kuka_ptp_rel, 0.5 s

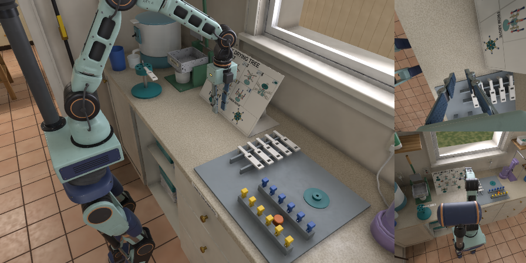R joints 9 25 -6 98 3 58 74, 507 -114 178, -1 1 -100, 100 0 -1, 30. Torso joints 430. Base. Camera -38 -853 793, 40 67 -63, 86 -52 0

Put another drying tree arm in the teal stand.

PTP_REL {A1 9.09, A2 8.95, A3 -1.70, A4 -10.26, A5 1.94, A6 1.55, A7 -10.99}
